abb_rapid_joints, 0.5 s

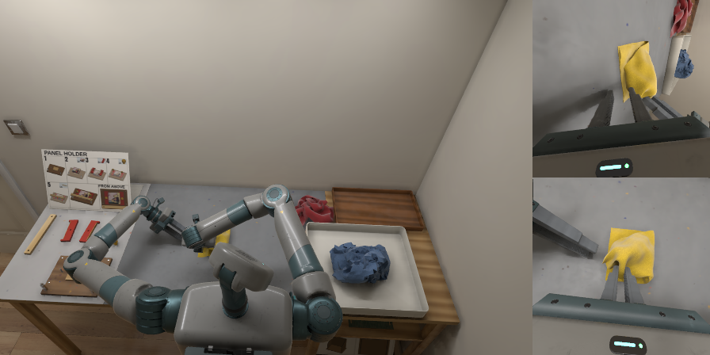R joints 97 -14 -107 101 -112 83 -61, 504 204 68, 47 0 -88, 0 -100 0, 14. L joints 53 59 -59 86 -57 80 17, 555 295 40, -18 -76 -62, 9 -64 76, 36. Torso joints 652. Base. Camera -355 -85 1349, 71 2 -70, 5 -100 2
T_ROB_R: MoveAbsJ [97.0,-14.2,-106.7,100.8,-112.5,83.2,-60.7], vmax, fine, tool0;
T_ROB_R: g_MoveTo 13.6;
T_ROB_L: MoveAbsJ [53.0,58.8,-59.2,86.4,-56.8,80.4,17.2], vmax, fine, tool0;
T_ROB_L: g_MoveTo 35.7;
Set_torso [652.5];
Set_base [0.0,0.0,0.0];

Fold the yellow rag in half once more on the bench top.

T_ROB_R: MoveAbsJ [99.2,-11.8,-104.9,103.0,-110.7,83.9,-61.8], vmax, fine, tool0;
T_ROB_R: g_MoveTo 7.1;
T_ROB_L: MoveAbsJ [52.9,58.9,-59.2,86.5,-56.8,80.3,17.3], vmax, fine, tool0;
